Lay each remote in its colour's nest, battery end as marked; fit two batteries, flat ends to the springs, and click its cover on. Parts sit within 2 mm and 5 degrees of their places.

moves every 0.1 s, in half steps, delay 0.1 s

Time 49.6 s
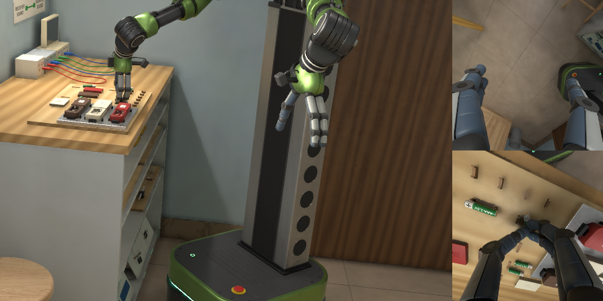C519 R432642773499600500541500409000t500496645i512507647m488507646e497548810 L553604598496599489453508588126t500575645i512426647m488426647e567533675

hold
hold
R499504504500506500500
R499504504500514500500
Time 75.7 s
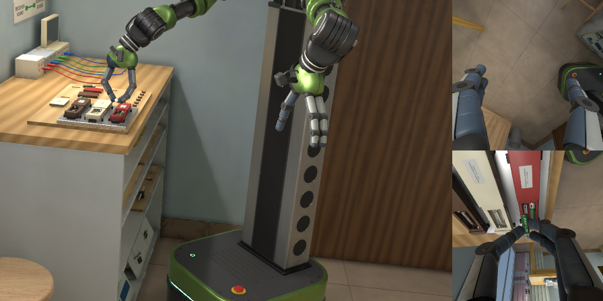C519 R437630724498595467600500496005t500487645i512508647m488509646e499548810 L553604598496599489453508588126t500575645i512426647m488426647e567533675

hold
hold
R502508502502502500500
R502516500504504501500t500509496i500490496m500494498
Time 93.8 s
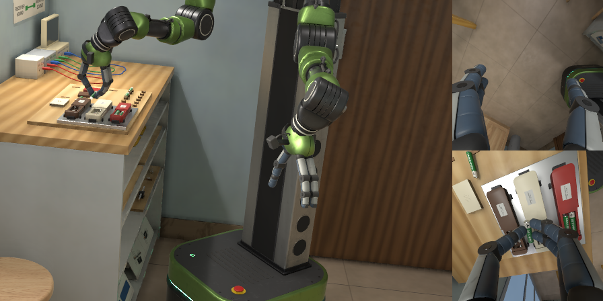C519 R419628727500596526598505481005t500491645i512511647m488514647e483577785 L553639598496599488453508588126t500575645i512426647m488426647e567568675

R507524467520486489500
R504520488509494495500
hold
hold
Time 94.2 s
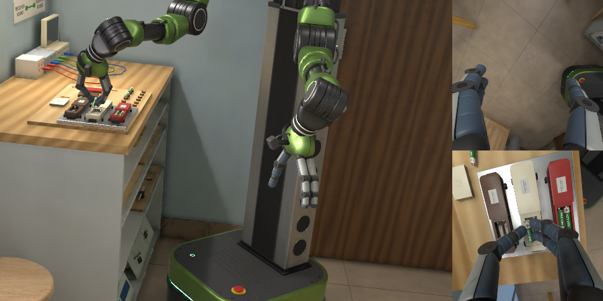C519 R419631724502594533599503486005t500491645i512511647m488514647e480573778 L553638598496599488453508588126t500575645i512426647m488426647e567568675

hold
hold
R499508504496500499500
R501516504494498501500
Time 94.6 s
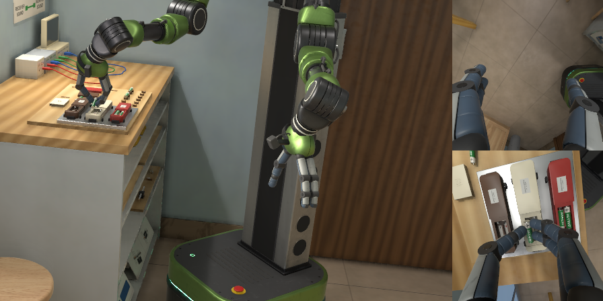C519 R419632724502595532599503486005t500491645i512511647m488514647e480573778 L553639598496599489453508588126t500575645i512426647m488426647e567568675

R501520504
R501516504
R500510502500500500500
Rt500506498i500493497m500495498
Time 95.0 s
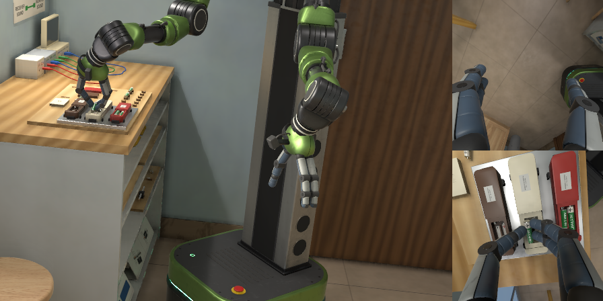C519 R419635724501595531599503486005t500491645i512511647m488514647e481574779 L553638598496599489453508588126t500575645i512426647m488426647e567568675

Rt500502499i500498499m500498499
Rt500499500i500501500m500501500
Rt500498500i500502500m500502500
Rt500497500i500503500m500504500
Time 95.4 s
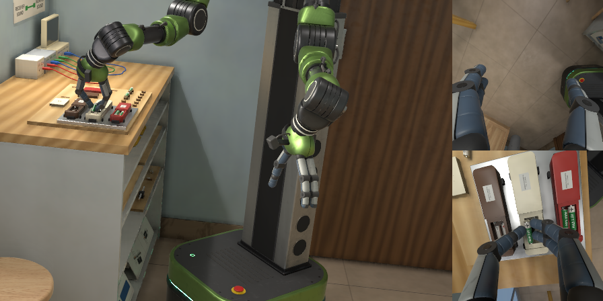C519 R419635724501595531599503486009t500488645i512513647m488515647e481574779 L553639598496599489453508588126t500575645i512426647m488426647e567568675

Rt500497500i500503500
Rt500496500m500501500
Rt500496500m500499500
hold
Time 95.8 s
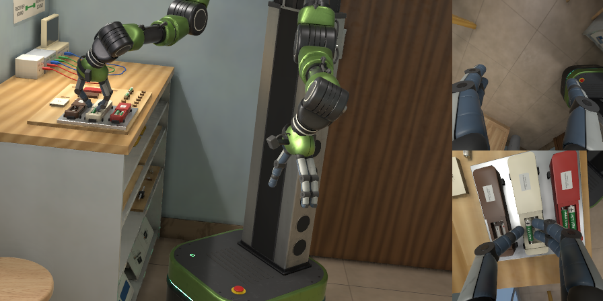C519 R419635724501595531599503486015t500485645i512516647m488517647e481574779 L553639598496599489453508588126t500575645i512426647m488426647e567568675

hold
hold
R498486514501498508500
R492474525502496514500
R488478535503492521500
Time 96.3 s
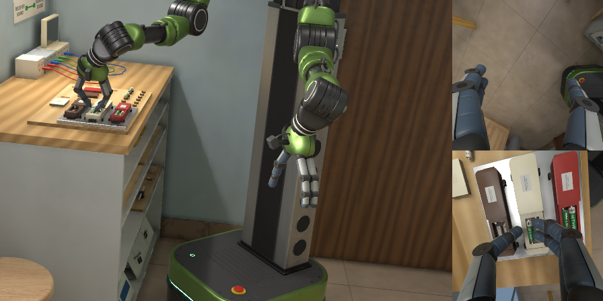C519 R419633726497595531599507487016t500483645i512516647m488516647e482575781 L553639598496599489453508588126t500575645i512426647m488426647e567568675

R488492535504492523500
R492510523503494517500
R495520507
R498524498
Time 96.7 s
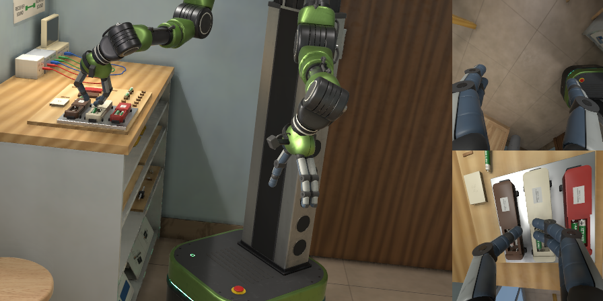C519 R417634730486594532598518491015t500483645i512516647m488515646e485577785 L553638599496599488453508588126t500575645i512426647m488426647e567568675

R498522498
R500516500
Rm500504502
Rm500506503
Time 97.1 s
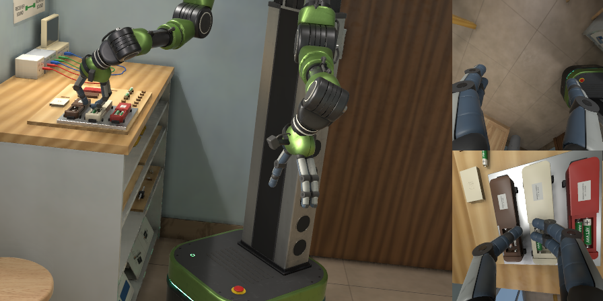C519 R416635729486594532598518491013t500483645i512516647m488511644e484576784 L553638598496599488453508588126t500575645i512426647m488426647e567568675

Rm500508504
Rm500509504
Rm500510505
R501510504m500511505
R501512504m500512505
Rm500513505
Rm500514506
Rm500515506
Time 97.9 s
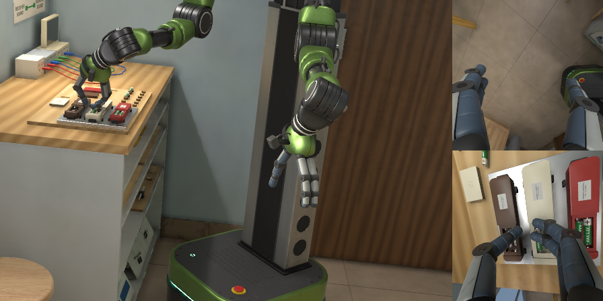C519 R416635729486594532598518491013t500483645i512516647m488511644e484576784 L553638599496599488453508588126t500575645i512426647m488426647e567568675

Rm500516506
Rm500517506
R501512504m500518506
R501510504m500519506
R501508504m500520506
R501506504m500521506
R503504505m500522506
R503504505m500522506
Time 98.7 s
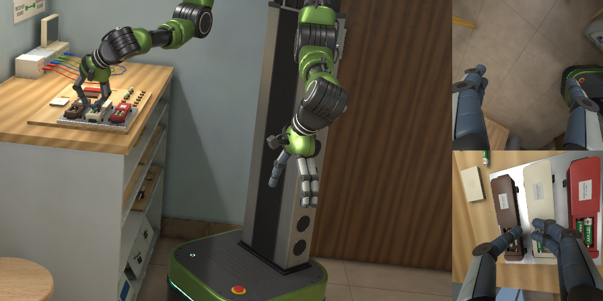C519 R416635729486594532598518491015t500483645i512516647m488514646e484576784 L553638598496599488453508588126t500575645i512426647m488426647e567568675

R505502505
R511498508m500520505
R514490510
R520484511
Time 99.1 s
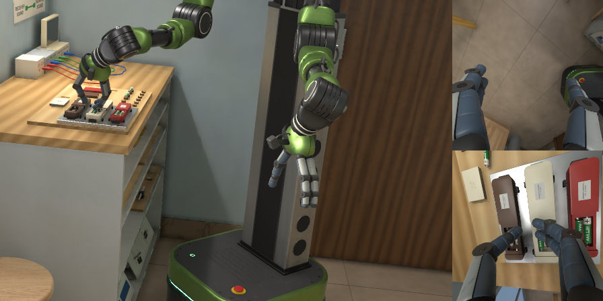C519 R417633729486594532598518491019t500483645i512516647m488523649e485577785 L553639598496599489453508588126t500575645i512426647m488426647e567568675

R521480509m500509501
R513484506m500490497
R507492505m500485496
Rm500486496
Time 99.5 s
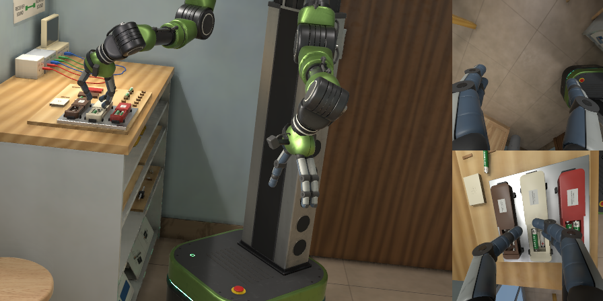C519 R420631730486594532598518491020t500483645i512516647m488524649e487578787 L553638598496599489453508588126t500575645i512426647m488426647e567568675

hold
hold
R500490502
R500482502
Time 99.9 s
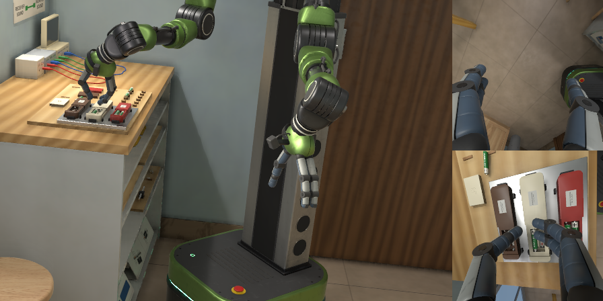C519 R420631730486594532598518491016t500483645i512516647m488517647e487578787 L553638598496599489453508588126t500575645i512426647m488426647e567568675

R500476502
R501478504
R501484504
hold
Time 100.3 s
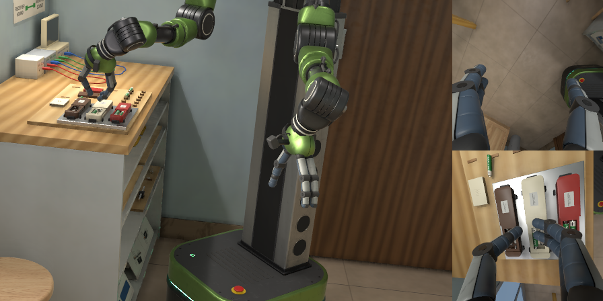C519 R420627730486594532598518491016t500483645i512516647m488516646e487578787 L553638598496599489453508588126t500575645i512426647m488426647e567568675

R500498502
hold
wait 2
B500500499
B500500491
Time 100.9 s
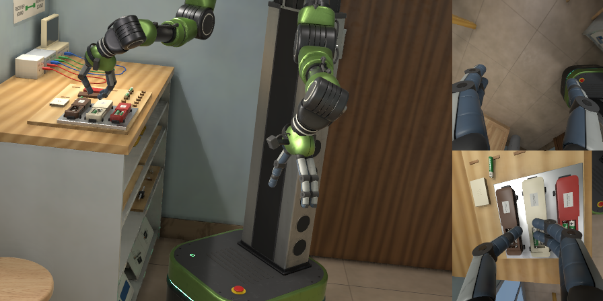C519 R419627731486594532598518491016t500483645i512516647m488516646e486578787 L552639598496599489453508588126t500575645i512426647m488426647e567568675

B501499476
B501499459
B502498445
B502498437
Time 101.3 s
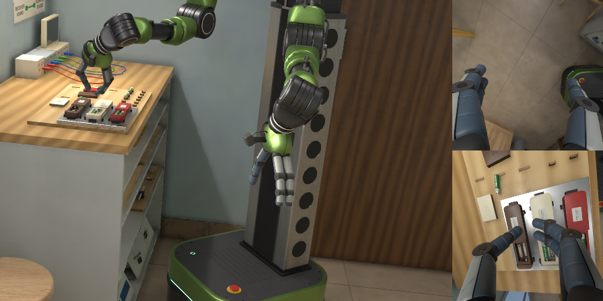C519 R413627749491594534596518478016t500483645i512516647m488516646e487578794 L527639600494599489466508594126t500575645i512426647m488426647e554568674

B502498434
B502498436
B502498443
B501499454
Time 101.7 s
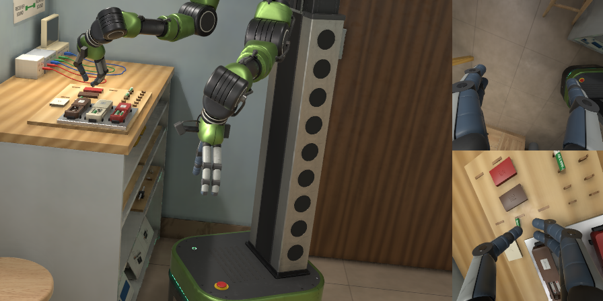C519 R408627775497594535590518461016t500483645i512516647m488516646e489578806 L493638608493599490483508598126t500575645i512426647m488426647e532568676

B501499470
B500499487
hold
hold
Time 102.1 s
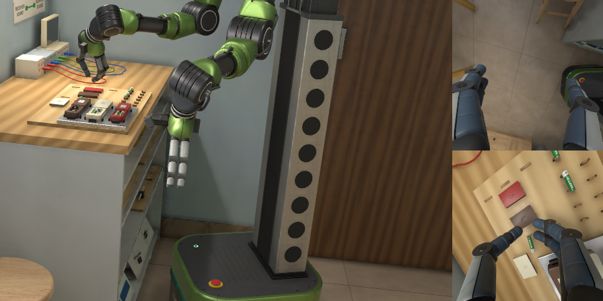C519 R407627780498594535589518457016t500483645i512516647m488516646e490578810 L486639610492599491487508599126t500575645i512426647m488426647e526568677

hold
hold
hold
R512498514491494503500t500497500i500503500m500503500
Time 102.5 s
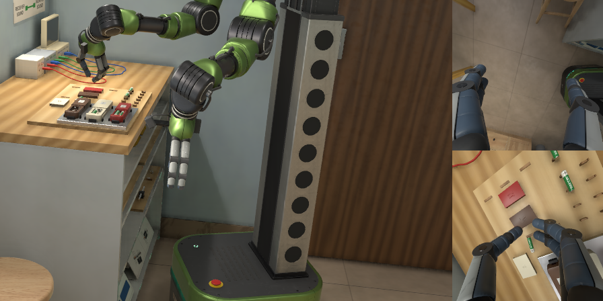C519 R407627780498594535589518457016t500483645i512516647m488516646e490578810 L486639610492599491487508599126t500575645i512426647m488426647e526568677

R526496529483488507500
R541496545472482512500
R551498557469478515500m500501500
R563502571469472513500
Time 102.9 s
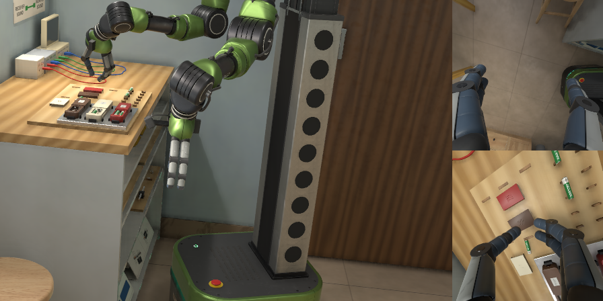C519 R414627788489598519592518465022t500480645i512519647m488519647e502582821 L487638610492599491487508599126t500575645i512426647m488426647e526568677

R574504581472468510500
R581508588478464498500
R582512590486464490500
R575520585491468480500
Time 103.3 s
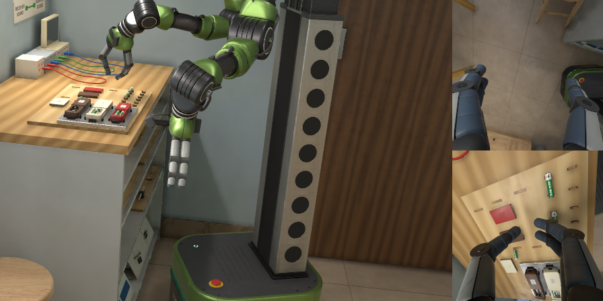C519 R426628801487599505597514481022t500480645i512519647m488519647e526582837 L487638610492599491487508599126t500575645i512426647m488426647e526568677

R563528573492472474500
R543536550493480479500
R524540528496488487500
R512532514
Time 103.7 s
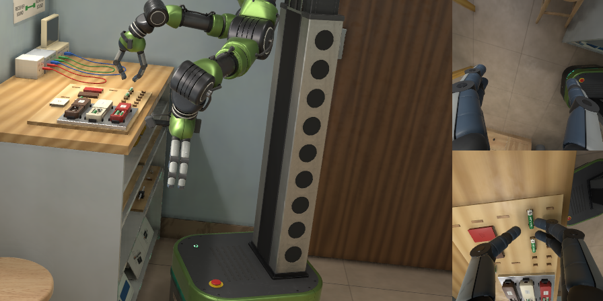C519 R435635811500600500600500495022t500480645i512519647m488519647e535581837 L486639610492599491487508599126t500575645i512426647m488426647e526568677

R505516507
hold
hold
R502516502
R501530504
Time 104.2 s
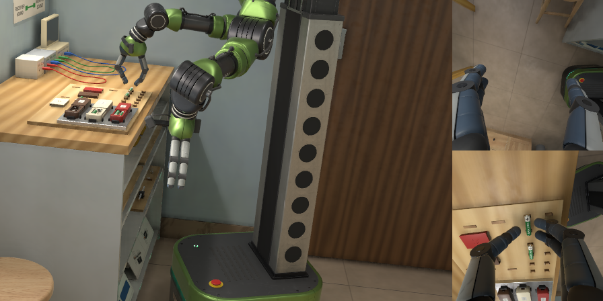C519 R435637811500600500600500495022t500480645i512519647m488519647e535581837 L486638610492599491487508599126t500575645i512426647m488426647e526568677

R501534504
R500528502
hold
hold
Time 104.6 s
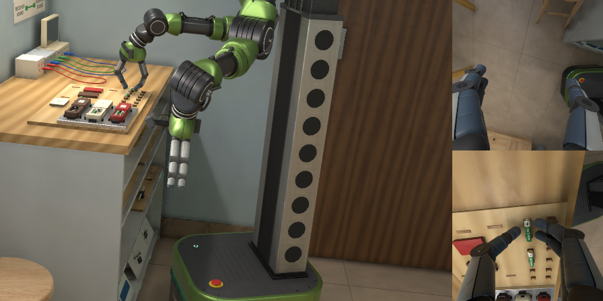C519 R435642811500600500600500495022t500480645i512519647m488519647e535581837 L486639610492599491487508599126t500575645i512426647m488426647e526568677

R502500502
Rt500504500i500495500m500496500
Ri500494500m500495500
Rt500504500
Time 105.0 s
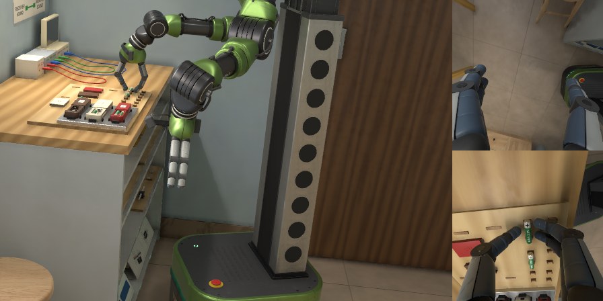C519 R435642811500600500600500495016t500483645i512516647m488517647e535581837 L486639610492599491487508599126t500575645i512426647m488426647e526568677

Rt500504500i500494500m500495500
Rt500504500i500494500m500495500
Rt500504500i500499499m500495500
Rt500504500i500500499m500495500
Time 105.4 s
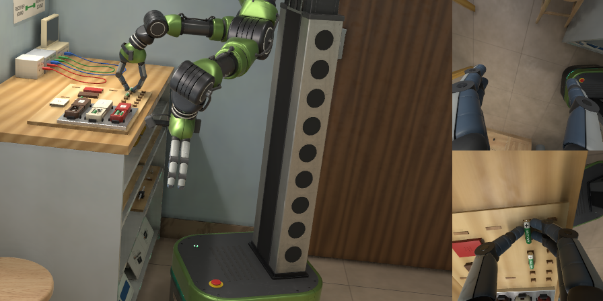C519 R436642811500600500600500495008t500487645i512512648m488512647e535581837 L487638610492599491487508599126t500575645i512426647m488426647e526568677

Rt500501500i500496499m500499500
Rt500503498i500493498m500496498
Rt500507497i500490497m500493497
Rt500509496i500490496m500492496
Ri500491497
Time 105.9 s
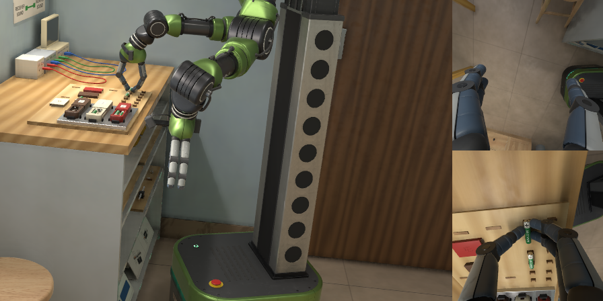C519 R436642811500600500600500495006t500488645i512511647m488511647e535581837 L486639610492599491487508599126t500575645i512426647m488426647e526568677

hold
hold
R500488502
R500476500499502506500
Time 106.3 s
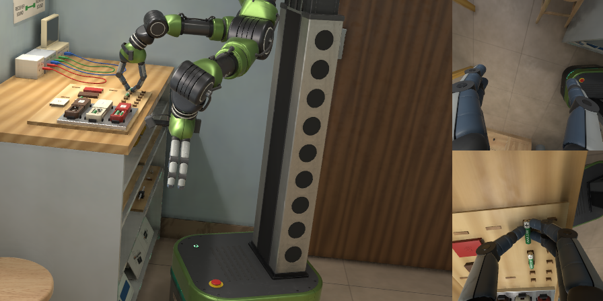C519 R435642811500600500600500495005t500489645i512511647m488510646e535581837 L486639610492599491487508599126t500575645i512426647m488426647e526568677

R501468494494510521500
R503468482488520537500
R505470468481534543500
R501472456475544542500
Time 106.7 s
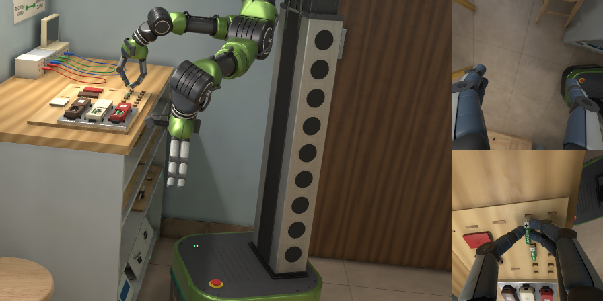C519 R435636808482598495597517483005t500488645i512510647m488510646e541578842 L486638610492599491487508599126t500575645i512426647m488426647e526568677

R496478449468552535500
R493480444463556528500
R491484442458558522500
R492486440455556515500
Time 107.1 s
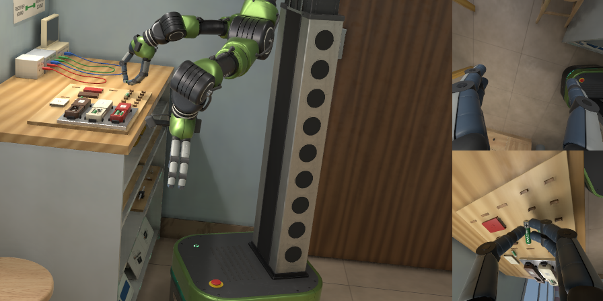C519 R434632798461591485582526449005t500488645i512510647m488510646e539578849 L486639610492599491487508599126t500575645i512426647m488426647e526568677

R494488438452556508500
R494488438449554504500
R494490438448554498500
R492490438448552494500
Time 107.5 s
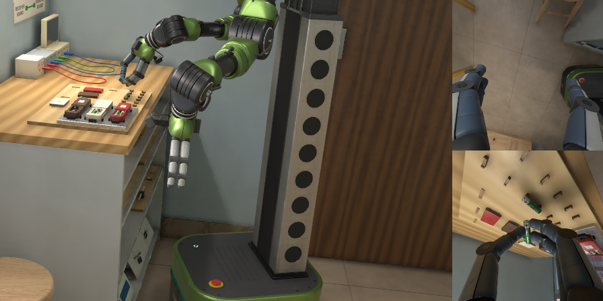C519 R432630787451583474558509419005t500488645i512510647m488510646e532580848 L486638610492599491487508599126t500575645i512426647m488426647e526568677

R490490436449552488500
R490492436450552484500
R490492436451552480500
R492492436453550476500
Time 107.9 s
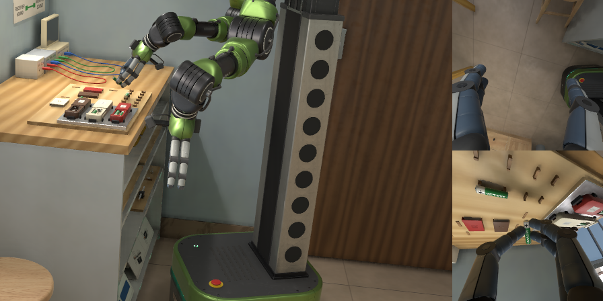C519 R430629775448578465529478407005t500488645i512510647m488510646e524582841 L486639610492599491487508599126t500575645i512426647m488426647e526568677

R493492434456550473500
R491492434457550469500
R491492434459550465500
R490492436462550461500
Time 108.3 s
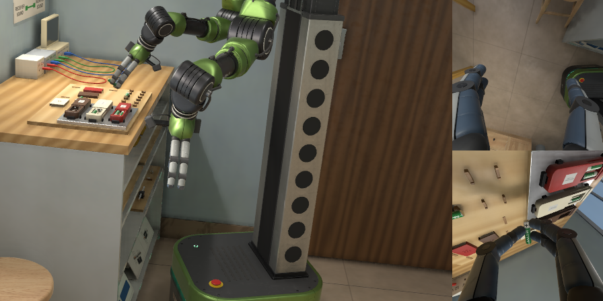C519 R429628762450577461494451413005t500488645i512510647m488510646e515583832 L486639610492599491487508599126t500575645i512426647m488426647e526568677

R490492436466550458500
R488494435469548456500
R488494435471548453500
R488496437473548453500
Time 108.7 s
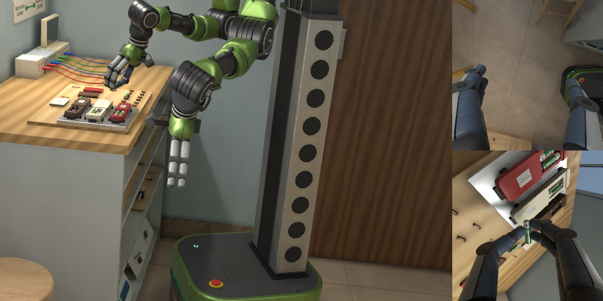C519 R427627750458581459455443432005t500489645i512510647m488510646e504582821 L486639610492599491487508599126t500575645i512426647m488426647e526568677

R490496440476550451500
R490496440478550450500
R490496440482550448500
R490496440484550449500
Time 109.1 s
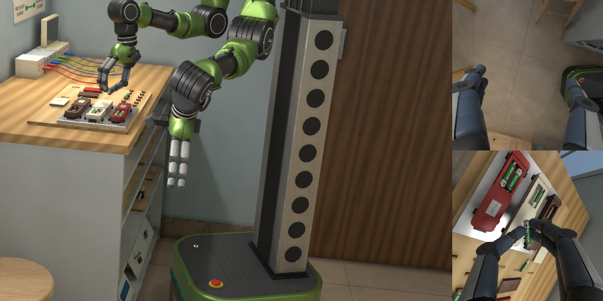C519 R425627739471587459422454458005t500489645i512510647m488510646e492579811 L486638610492599491487508599126t500575645i512426647m488426647e526568677

R490498438488552449500
R490500440490552450500
R489504443496550451500
R492508450500544451500
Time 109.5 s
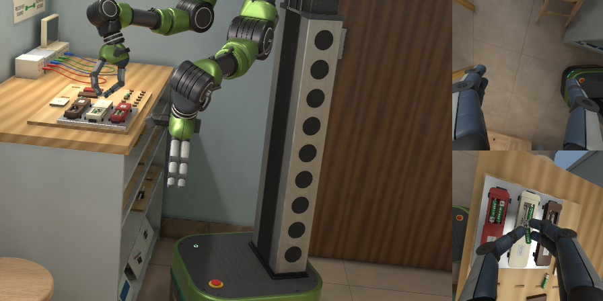C519 R424627729484591461404476485005t500489645i512510647m488510646e481573803 L486639610492599491487508599126t500575645i512426647m488426647e526568677

R494516465502528462500
R497522483504514474500
R499518496
hold
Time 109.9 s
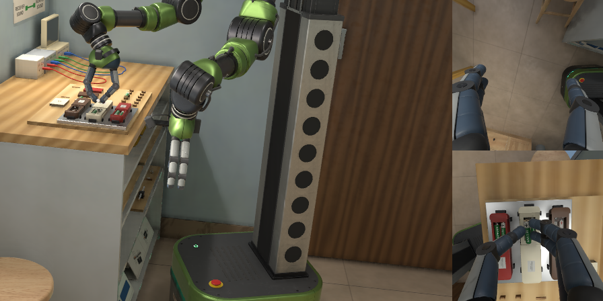C519 R423631723498594465400499501005t500489645i512510647m488510646e473567797 L486639610492599491487508599126t500575645i512426647m488426647e526568677

hold
hold
hold
hold
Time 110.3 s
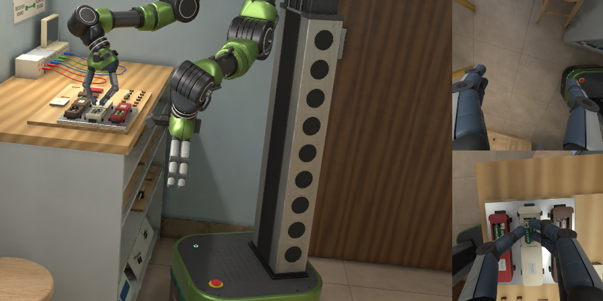C519 R423631723498594465400499501005t500489645i512510647m488510646e473567797 L487639610492599491487508599126t500575645i512426647m488426647e526568677

R504506503496504499500
R504512503494508499500
R504516503
R502514502496504499500
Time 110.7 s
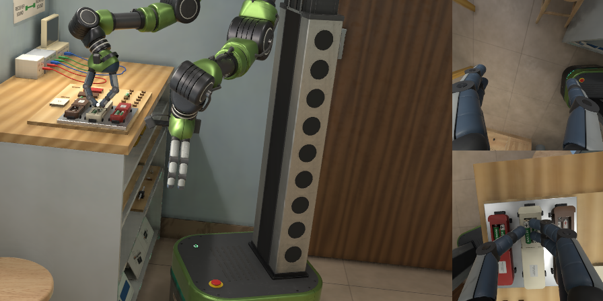C519 R423633723498593463400499504005t500489645i512510647m488510646e474568798 L486639610492599491487508599126t500575645i512426647m488426647e526568677

R502510502
Rt500506497i500495498m500495498
Rt500502499i500498499m500498499
Rt500499500i500501500m500501500
